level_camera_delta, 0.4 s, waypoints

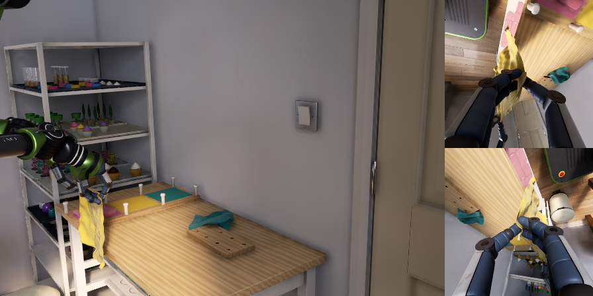R -361 393 1202, 10 89 44, -96 20 -19, 0, tips 0 -3 145, 12 7 148, -12 11 146. L -481 406 1363, 45 89 -4, 58 -26 77, 0, tips 0 8 146, 12 -3 148, -12 -4 147. Base. Camera 1383, -1 21 98, 100 3 0

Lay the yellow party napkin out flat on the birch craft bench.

R514626512496498505500t500506498i500492497m500496498 L514626510496502505500t500489495i500511495m500508497
